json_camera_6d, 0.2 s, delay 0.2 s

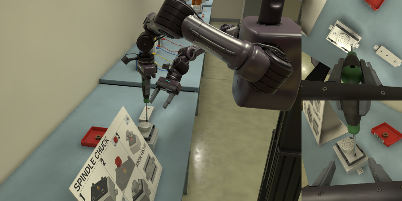R 34 11 1262, -51 82 -26, -77 -29 58, 70. L -20 -44 1181, 0 89 45, -31 -43 85, 31. Base. Camera 741, 0 -89 -45
{"right": {"position": [0.034, 0.011, 1.262], "rotation": [-0.397, -0.491, -0.775, -0.765, -0.289, 0.575], "gripper": 0.070}, "left": {"position": [-0.020, -0.044, 1.181], "rotation": [-0.951, 0.138, -0.277, -0.310, -0.431, 0.848], "gripper": 0.031}, "base": [0.000, 0.000, 0.000]}

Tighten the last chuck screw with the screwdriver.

{"right": {"position": [0.034, 0.010, 1.262], "rotation": [-0.397, -0.491, -0.775, -0.765, -0.289, 0.575], "gripper": 0.070}, "left": {"position": [-0.018, -0.043, 1.179], "rotation": [-0.295, 0.429, -0.854, -0.955, -0.134, 0.263], "gripper": 0.000}, "base": [0.000, 0.000, 0.000]}
